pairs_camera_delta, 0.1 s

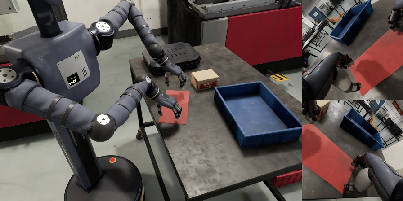R 86 63 1077, 9 79 61, 99 -3 -11, 60, tips 15 9 125, 21 84 126, 4 84 125, -12 85 122, -28 87 109. L 131 -87 1235, 9 79 61, -94 -14 32, 60, tips 15 -9 125, 21 -84 125, 4 -84 125, -13 -85 122, -27 -87 109. Camera 1616, -8 -79 -61

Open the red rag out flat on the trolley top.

R: position x=+1 y=+13 z=+10 rotation rx=+0.0 ry=+0.0 rz=+0.0 grip=-1 thumb thumb_x=+0 thumb_y=+0 thumb_z=+0 index index_x=+0 index_y=+1 index_z=+0 middle middle_x=+0 middle_y=+0 middle_z=+0 ring ring_x=+0 ring_y=+0 ring_z=+0 | L: position x=+3 y=+22 z=+16 grip=-1 thumb thumb_x=+0 thumb_y=+0 thumb_z=-1 index index_x=+0 index_y=+0 index_z=+0 middle middle_x=+0 middle_y=+0 middle_z=+0 ring ring_x=+0 ring_y=+0 ring_z=+0
